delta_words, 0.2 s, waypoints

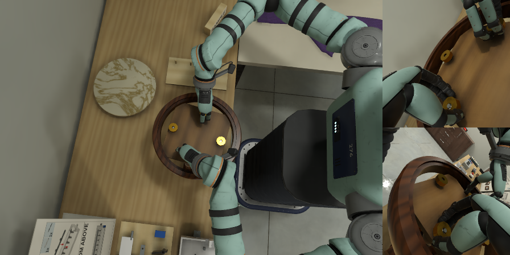R 58 856 274, 0 100 0, -7 0 -100, 20, tips 11 24 104, 20 55 105, 5 58 105. L 9 855 128, 0 100 0, 80 0 -60, 21, tips 15 -20 105, 20 -53 105, 5 -55 106. Base. Camera 1841, 2 97 25, 100 -2 0

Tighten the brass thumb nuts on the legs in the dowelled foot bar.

R right 18 up 1 near 8 cw 14 close 14t504517494i499493497m500491497 L left 18 down 1 away 9 cw 14 close 15t498494499i500501500m500502499 B500500500
